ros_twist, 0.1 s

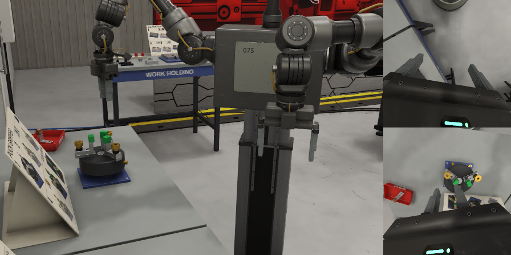R 213 -541 273, 0 0 -100, 58 81 0, 34. L 534 87 256, 0 0 -100, 0 100 0, 110. Base. Camera 1514 97 651, -92 -23 -33, -25 97 1

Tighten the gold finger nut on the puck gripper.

finished: true
